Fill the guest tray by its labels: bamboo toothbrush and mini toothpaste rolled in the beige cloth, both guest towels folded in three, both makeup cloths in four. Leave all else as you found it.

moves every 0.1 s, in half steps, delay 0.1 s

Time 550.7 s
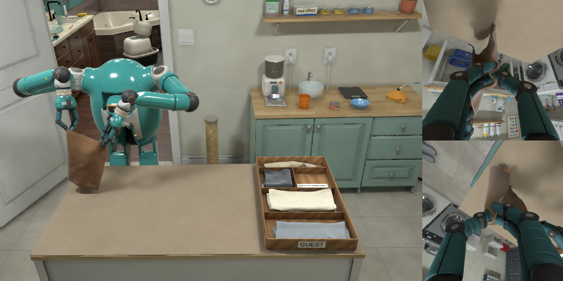C529 R333691623501596473569519570000t500495643i512505644m488506645e271660673 L371707622448582478537499407000t500506646i512496646m488496647e463682670

R478510506500468510500 L498486506506510482500
R478510506500468508500 L498488506502510480500
R474512508500468508500e474500516 L494486506496512476500
R472512508500468510500 L488486508492514472500
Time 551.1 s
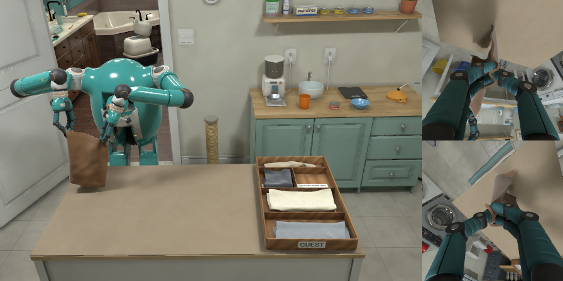C529 R329694625501596473552523583000t500495643i512505644m488506645e267661674 L371705623457589483531497405000t500506646i512497646m488496647e459678668

R470510508500468510500 L486486510490514470500
R470514508500468510500 L484490512490514468500i500519490
R470512508500468510500 L482488512490514468500
R470510508500470510500i500487493 L482486512490514468500
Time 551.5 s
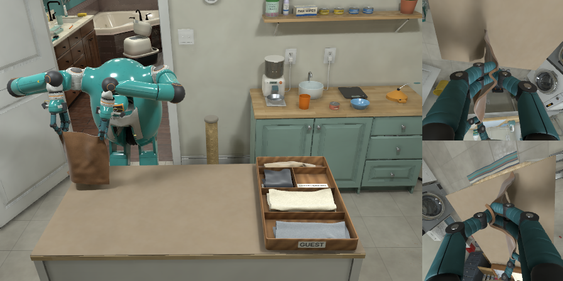C529 R321697627500596473525526593000t500495642i512505644m488506645e260662679 L368702626479596479516482403000t500506646i512497646m488496647e446667664

R472512508500472508500 L484488510492512470500
R474510506500474508500 L484490510492512474500
R480508504500480506500 L486494508494510478500
R486506502500486504500 L488494504494508484500
